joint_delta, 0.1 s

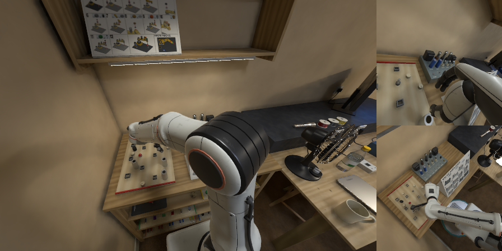R joints -29 8 115 -70 66 93, 591 124 966, 13 -3 -99, 64 -77 10, 51, tips 21 30 177, 34 103 178, 9 103 178, -14 57 94, -30 55 84. Torso joints 465. Base. Camera 25 134 1545, 77 -21 -61, -27 -96 0

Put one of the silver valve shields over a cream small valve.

R465490530502511529501t500500500i500500500m500500500r500500499l500500500 B500500500
